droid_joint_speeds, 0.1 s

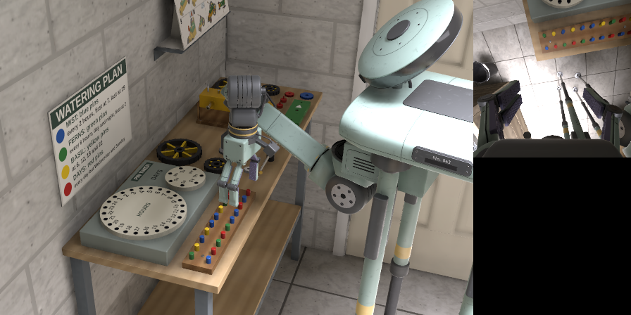R joints 3 112 -49 111 -51 115 -58, 389 284 253, 0 0 -100, 7 -100 0, 106. Torso joints 598. Base. Camera -244 1309 1045, 46 -73 -51, -84 -54 2

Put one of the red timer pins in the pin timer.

[0.50, 0.02, -0.40, 0.15, -0.16, -0.40, -0.78, 0.42, 0.005, 0.000, 0.000, 0.00]
